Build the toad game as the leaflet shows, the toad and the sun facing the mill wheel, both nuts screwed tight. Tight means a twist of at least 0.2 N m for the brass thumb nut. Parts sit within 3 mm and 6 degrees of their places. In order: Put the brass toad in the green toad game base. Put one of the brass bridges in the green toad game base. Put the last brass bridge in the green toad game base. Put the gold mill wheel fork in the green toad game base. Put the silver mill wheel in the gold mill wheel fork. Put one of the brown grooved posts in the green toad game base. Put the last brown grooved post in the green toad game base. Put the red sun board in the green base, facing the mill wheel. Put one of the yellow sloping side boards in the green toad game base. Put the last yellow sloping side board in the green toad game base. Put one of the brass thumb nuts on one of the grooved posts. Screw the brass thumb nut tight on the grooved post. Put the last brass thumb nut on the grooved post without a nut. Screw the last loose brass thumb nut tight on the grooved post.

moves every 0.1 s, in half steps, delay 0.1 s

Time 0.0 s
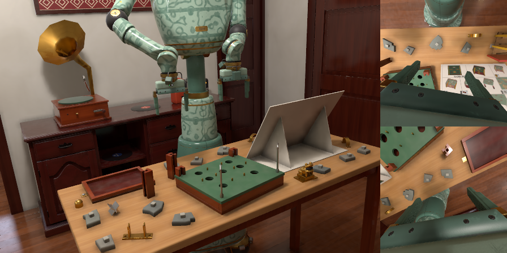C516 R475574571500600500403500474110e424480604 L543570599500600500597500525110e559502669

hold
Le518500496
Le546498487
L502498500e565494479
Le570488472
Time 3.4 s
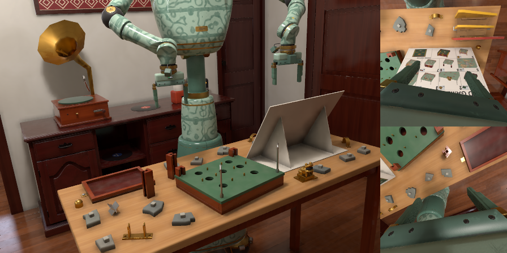C516 R475566571500600500403500474110e421477603 L605556604499600500597501525110e627465663

hold
L500500500
hold
hold
B500499504
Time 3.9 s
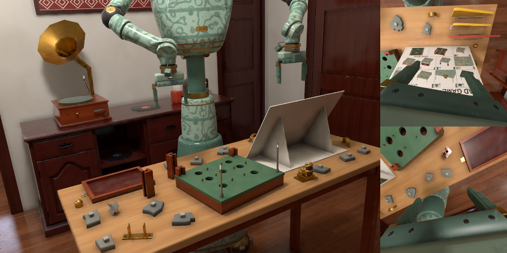C516 R475566571500600500403500474110e421477603 L607556604500600500597500525110e628464663

B500498511
B500496519
B499494527
B499492535
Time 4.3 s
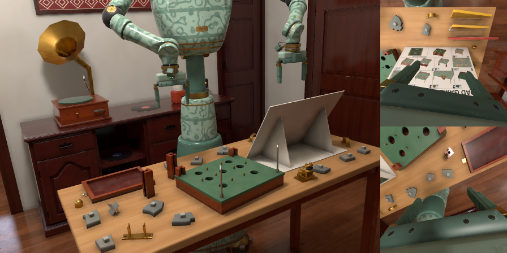C516 R478566569500600500404500470110e423477598 L608556607500600500596500529110e627464669

B499491543
B500489550
B500488557
R500500500 B499487562
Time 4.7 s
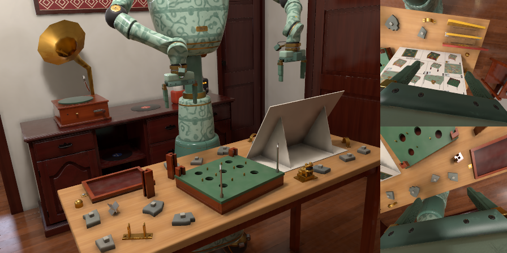C516 R489566566500600500409500458110e431477586 L613556621500600500591500542110e622464686

B499485567
B499484573
B499483577
B500482581
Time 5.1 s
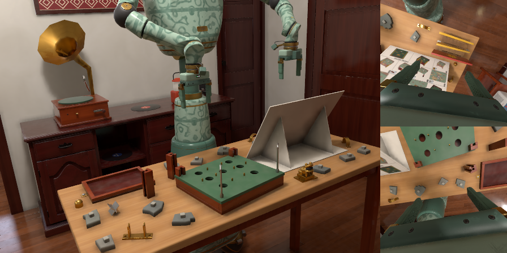C516 R507566564500600500421500438110e445477571 L615556646500600500579500561110e611464708

B500482584
B500482585
B499481586
B499481587
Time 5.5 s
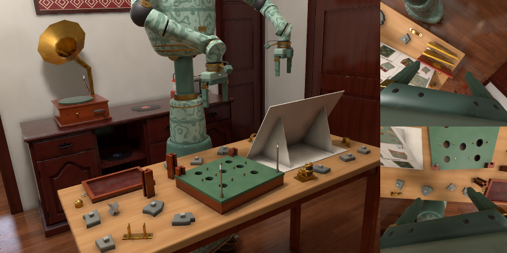C516 R528566566500600500439500421110e465477558 L613556672500600500562500579110e593464732

B499482586
B500482584
B500482583
B500482580
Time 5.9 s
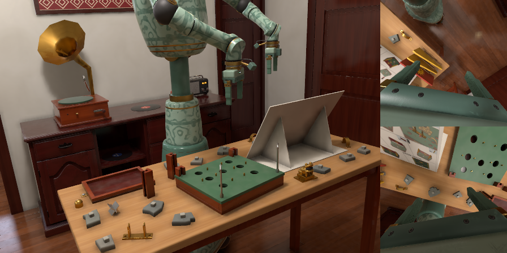C516 R545566572500600500457500410110e488477550 L604556694500600500543500590110e570464750

B499484575
B499485571
B499486566
B499487560
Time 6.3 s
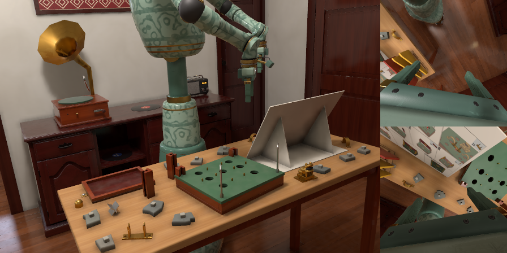C516 R561566583500600500480500402110e509477548 L590556715500600500520500598110e546464760

B500488554
B500489548
B499491541
B499493533
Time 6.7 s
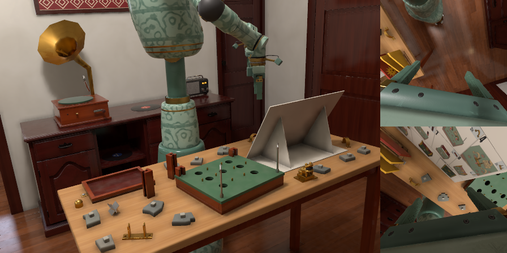C516 R570566590500600500493500400110e523477549 L581556725500600500507500600110e530464764

B500495524
B500497516
B500498508
hold
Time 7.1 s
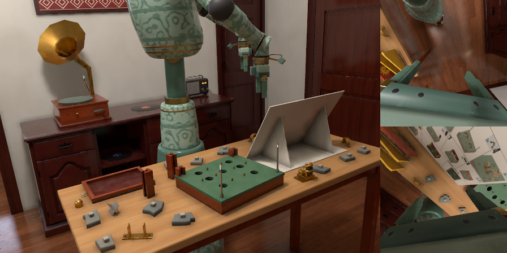C516 R573566594500600500500500400110e528477550 L576556730500600500501500600110e524464765

hold
hold
hold
hold
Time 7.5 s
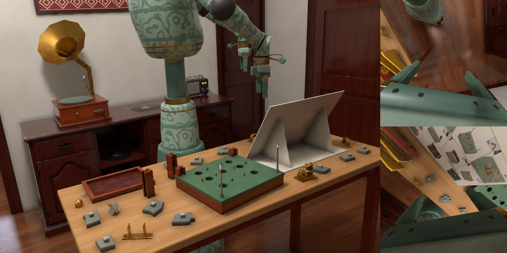C516 R573566594500600500500500400110e528477549 L576556729500600500501500600110e524464765

hold
hold
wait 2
Re501504496 Le499504504
R500498500 L500498500
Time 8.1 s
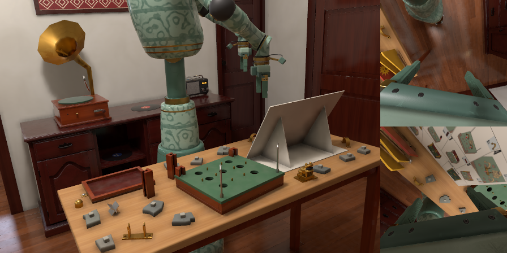C516 R573566594500600500500500400110e528477549 L576556729500600500501500600110e524465765

Re501508494 Le499506506
Re500508492 Le499506506
Re500512492 Le497510507
Re502510491 Le498510509
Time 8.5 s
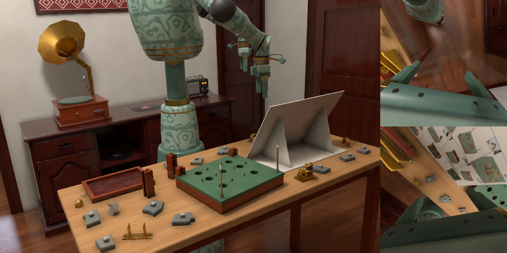C516 R573566594500600500500500400110e528479548 L576556729500600500501500600110e523466767

Re502512489 Le498510509
Re502514489 Le498512509
R500498500e502514489 Le498514509
Re502516489 Le498514509
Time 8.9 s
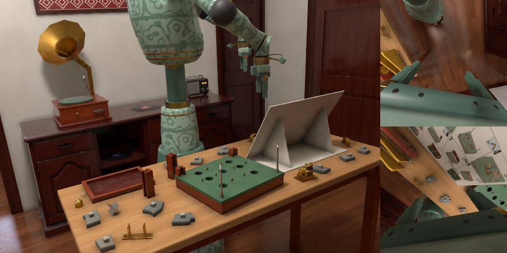C516 R573566594500600500500500400110e529482545 L576556729500600500501500600110e523469768

Re503518487 Le498514511
Re503518487 Le498516511
Re503518487 Le498518511
R500498500e503520487 L500498500e498518511
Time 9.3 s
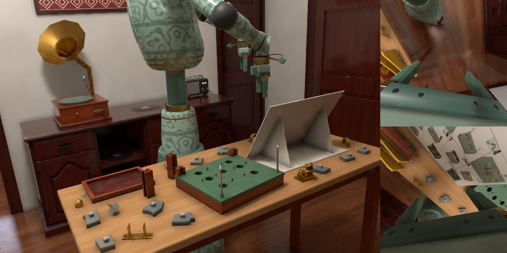C516 R573566594500600500500500400110e529485543 L576556730500600500501500600110e523472771

Re504522489 Le498522511
Re504522489 Le498522511
Re506522488 L500498500e498522509
Re506522488 Le498524509
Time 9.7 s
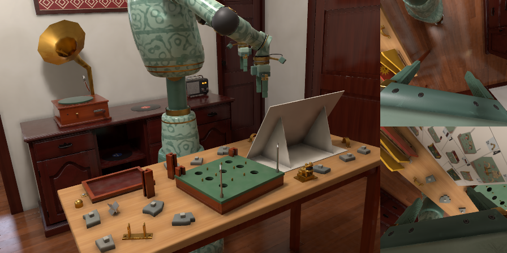C516 R573566594500600500500500400110e530490540 L576556729500600500501500600110e522477773

Re506522488 Le498522509
Re506522488 Le500522508
Re506524488 Le500524508
Re506524490 Le498526509
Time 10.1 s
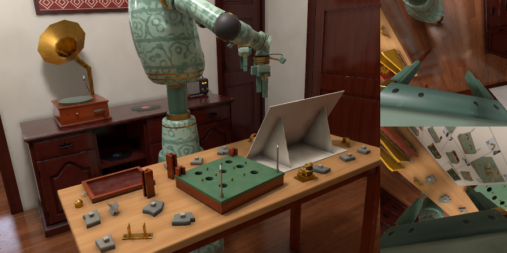C516 R573566594500600500500500400110e531495538 L576555729500600500501500600110e522482775

R500498498e506522490 Le500524508
Re506522490 Le499524506
R500500500e506522492 Le499524506
Re508520492 Le501524506
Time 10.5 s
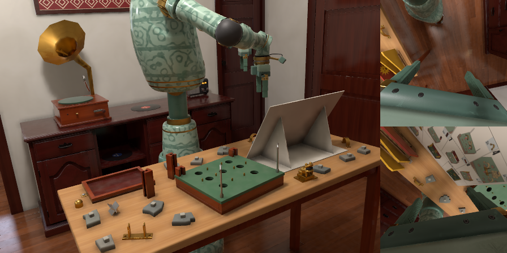C516 R573566594500600500500500400110e532499536 L576555730500600500501500600110e521487776

Re508522492 Le501524506
R500500500e508522492 Le501526506
Re508522492 Le501526506
Re508522492 Le501528506
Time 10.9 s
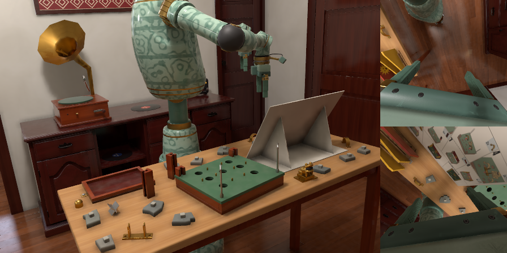C516 R573566594500600500500500400110e534504534 L576555730500600500501500600110e522492778

Re509522494 Le503528505
Re509522494 Le503526503
Re509520494 Le503526503
Re509520494 Le503526503
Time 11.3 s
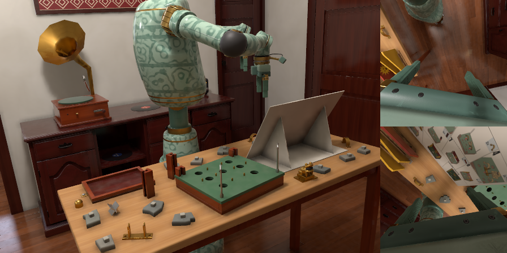C516 R573566594500600500500500400110e536508533 L576555730500600500501500600110e522498779

Re509520494 L500500498e505526503
Re509520496 Le505526503
Re509518496 Le505524503
Re509516496 Le505524503
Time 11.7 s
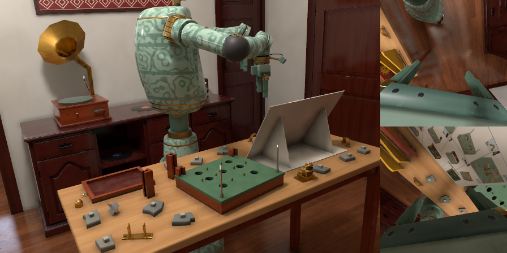C516 R573566594500600500500500400110e537512531 L576555729500600500501500600110e523503779

Re509516496 Le505524503
Re509518496 Le505524503
R500502498e509518496 Le505524503
Re509518496 Le507526503
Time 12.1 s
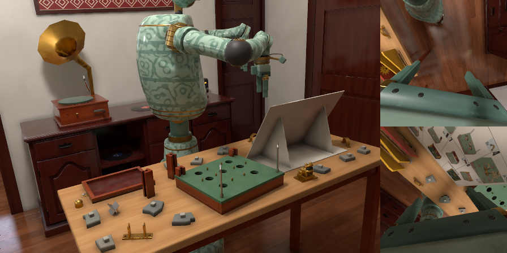C516 R573566594500600500500500400110e539516531 L576555729500600500501500600110e524508780

Re512516497 Le507526503
Re512518497 Le507528503
Re512518497 Le507526503
Re510514498 L500500500e506522501
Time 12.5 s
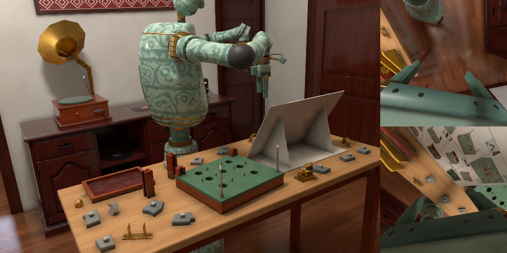C516 R573566594500600500500500400110e542520530 L576555729500600500501500600110e525513780

Re508512500 Le506518501
Re506510501 Le504516501
Re506510501 Le504516501
Re506508499 Le504514501
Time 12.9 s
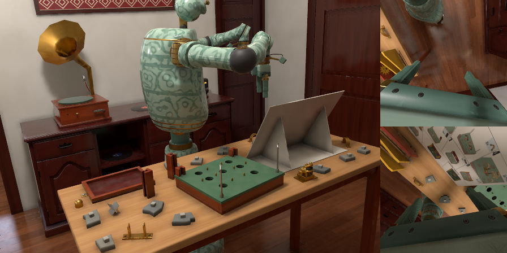C516 R573566594500600500500500400110e543522530 L576555729500600500501500600110e526517780

Re506508499 Le504512501
R500502500e506508499 L498502500e504510501
Re504506499 Le502510502
hold
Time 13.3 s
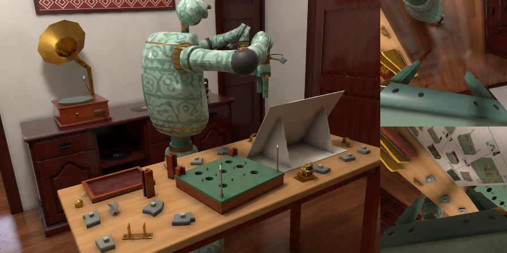C516 R573566594500600500500500400110e544523529 L576556729500600500501500600110e527519781

Re502504500 Le502506500
hold
hold
hold
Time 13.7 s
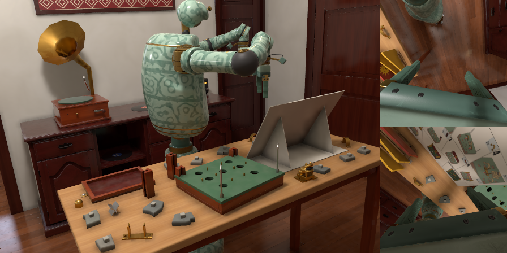C516 R573566594500600500500500400110e544524529 L576556729500600500501500600110e527520781

hold
R499478494500496500500
R499458488500492500462
R499460469500480498500
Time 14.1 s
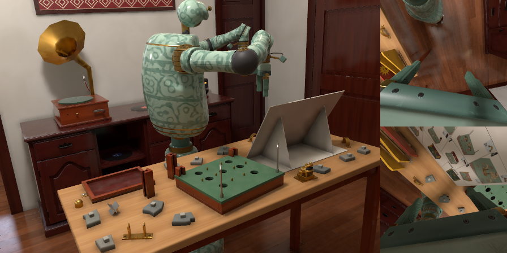C516 R573561592500600500504500400092e544521529 L576556730500600500501500600110e528520780

R496476448498464500500
R495492425498450500500 L500500498
R497500413500440500500
R498504408500436500500
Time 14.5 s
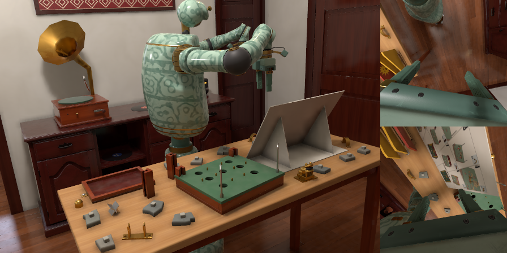C516 R572559576500600501541500409072e533523521 L576556729500600500501500600110e528520780

R500502408498436500500
R506502410498436500500e448516477
R513502411498434500500e457516483
R522504415498436500500
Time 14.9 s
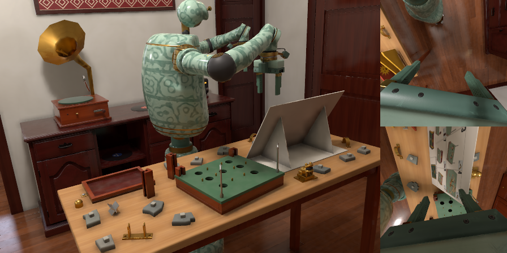C516 R574559558500600501578500438072e521526516 L576556729500600500501500600110e528520780

R529502418498436500500
R537502420498434500500
R544502424498434500500
R551504427498436498500
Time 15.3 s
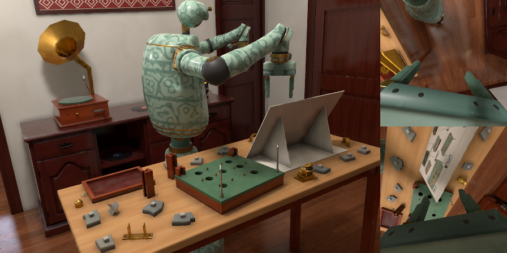C516 R581560543499600500597501475072e519528515 L576556729500600500501500600110e528520780

R558504429498436498500
R560508431500436500500e537516516
R559520435500438500500e541518519
R550548448498450498500e531538520
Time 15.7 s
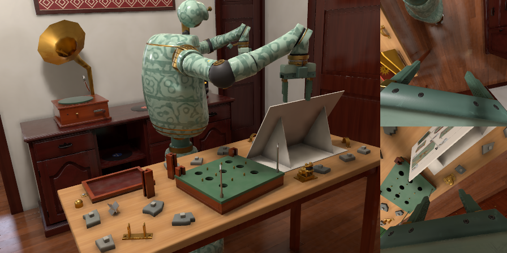C516 R593562528499600501598501520072e526531518 L576556729500600500501500600110e528520780

R536580461498462498500e519554518
R519602477498478498500
R508612490
R502616500
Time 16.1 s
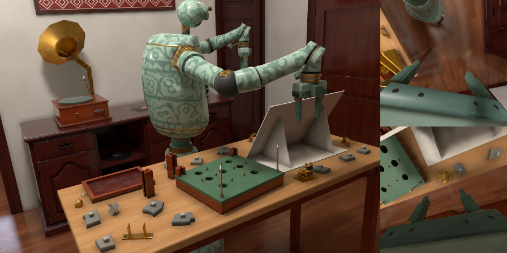C516 R598581522499600500592501538072e528542521 L576556729500600500501500600110e528520780

R500618502500500498500
R500610502
R500596502
R501574504
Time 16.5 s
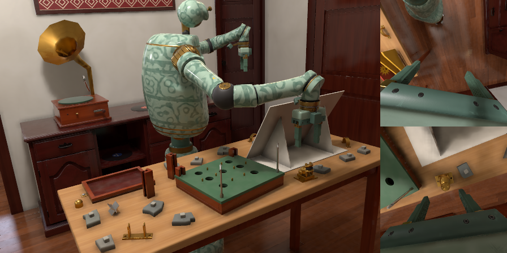C516 R598603522499600500592501538072e526552524 L576556729500600500501500600110e528520780

R501552504
R500528502
hold
hold
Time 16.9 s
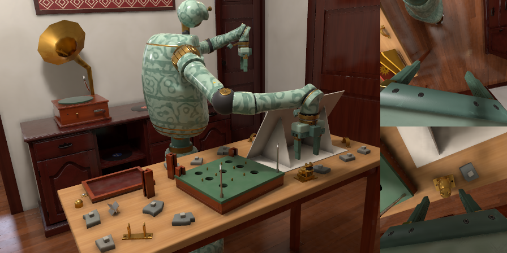C516 R598610522500600500592500538072e526555525 L576556729500600500501500600110e528520780

hold
hold
R500516508500496500500
R501536512500494500500
R500554510502494500500
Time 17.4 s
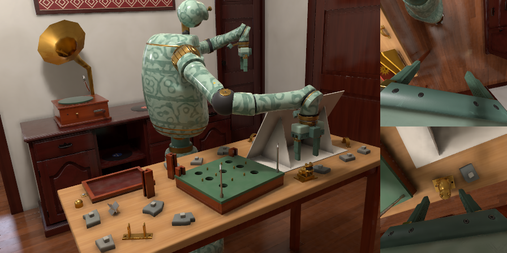C516 R598614524500600500592500540072e526557526 L576556729500600500501500600110e528520780

R501558504
R500556502
R498550500
R498540500
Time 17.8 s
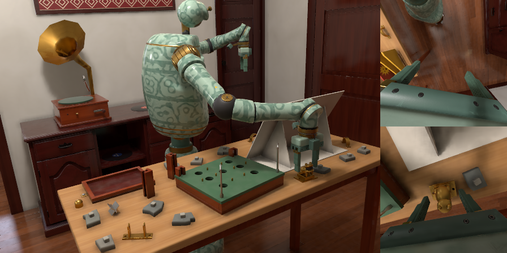C516 R598627524500600500591500542072e527562529 L576556729500600500501500600110e528520780

R500526500
R500512500
hold
hold
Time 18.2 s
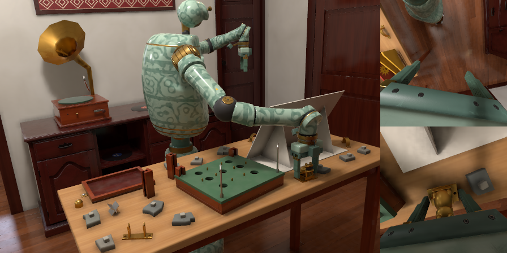C516 R599629524500600500591500542072e527563531 L576556729500600500501500600110e528520780

hold
hold
R498500500500500500460
R498500500500500500460
R500498500500500500460
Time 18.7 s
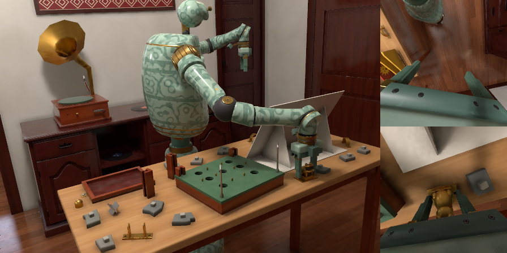C516 R598630524500600500591500541043e527563530 L576556729500600500501500600110e528520780

R500498500500500500490
R500486500500500500490
R500462500500500500490
R500432500
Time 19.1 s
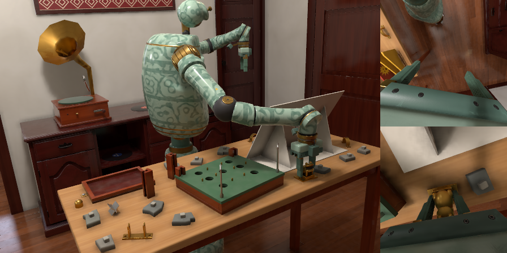C516 R599627524500600500591500542044e527562530 L576556729500600500501500600110e528520780

R500406500
R500388498
R500384498
R500384500
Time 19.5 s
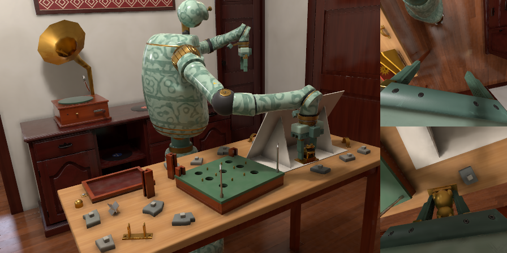C516 R598606524500600500591500542044e526554524 L576556729500600500501500600110e528520780

R500382500
R498384500500500500500
R496388499
R487408499
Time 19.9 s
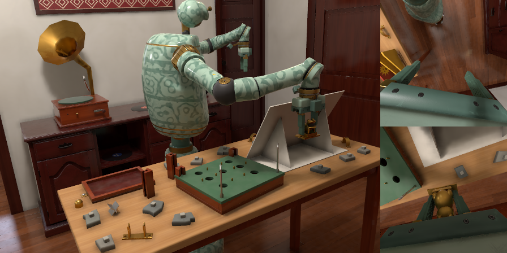C516 R598583524501600500591500541044e527543521 L576556729500600500501500600110e528520780

R475436499
R473464500
R484482500
hold
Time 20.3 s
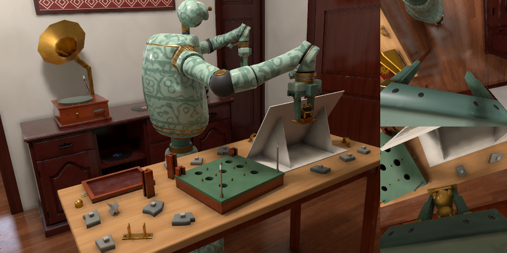C516 R594574524500600500591500541044e524538518 L576556729500600500501500600110e528520780

hold
hold
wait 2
R498496500
hold
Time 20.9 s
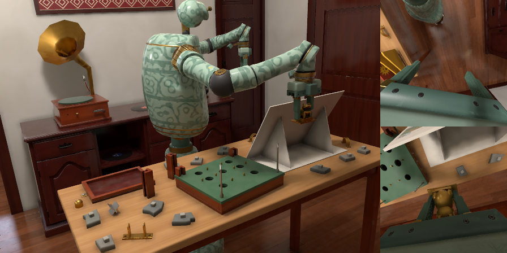C516 R594574524500600500591500541044e524538518 L576556729500600500501500600110e528520780

R498496500
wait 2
B498500496
B492502482
B483505464
B476507449
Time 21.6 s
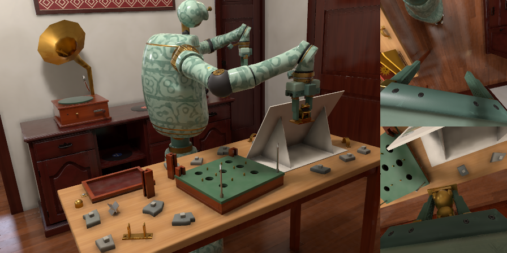C516 R588574521500600500592500538044e514538517 L577556726500600500504500600110e531520779

B472508440
B471509437
B474508443
B480506456
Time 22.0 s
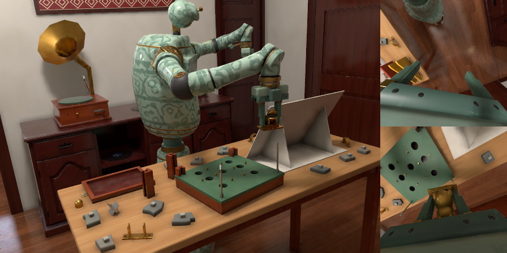C516 R552574508500600500598499522044e479538517 L576556712500600500521500598110e541520771

B487503472
hold
hold
hold
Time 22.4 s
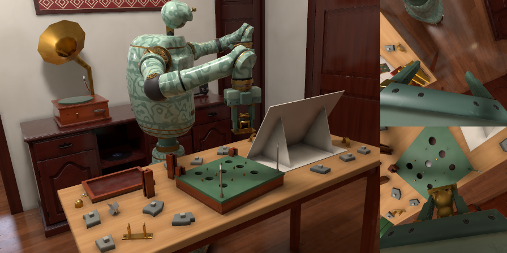C516 R538574504500600500599500515044e470538518 L576556707500600500528500596110e544520769

hold
hold
hold
hold
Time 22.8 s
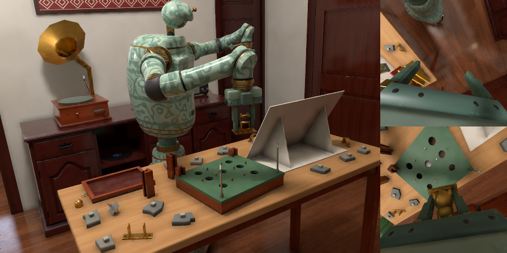C516 R538574504500600500599500515044e470538518 L576556707500600500528500596110e544520769

hold
hold
R498502500500514500500
R496510501500530500500
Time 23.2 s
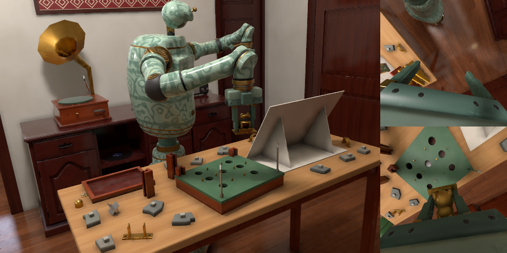C516 R538574504500600500599500515044e470538518 L576556707500600500528500596110e544520769

R497518503500546500500
R495522503500554500500
R495524503500562500500
R494524501500564500500
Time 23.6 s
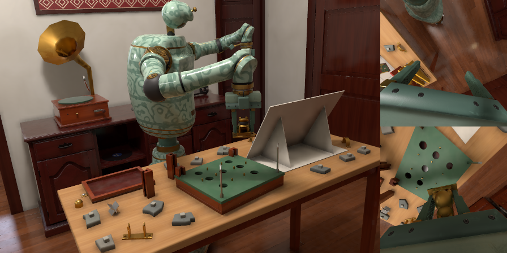C516 R538579505500600500597500474044e468538517 L576556707500600500528500596110e544520769

R494524501500564500500
R495524503500564500500
R495526503500564500500
R497524503500564500500
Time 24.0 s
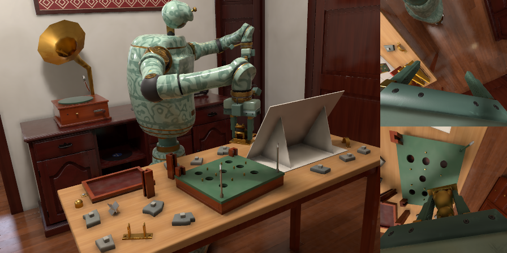C516 R537585505500600500574500433044e466538517 L576556707500600500528500596110e544520769

R496524501500564500500
R494524501500562500500
R495524503500564500500
R495524503500564500500
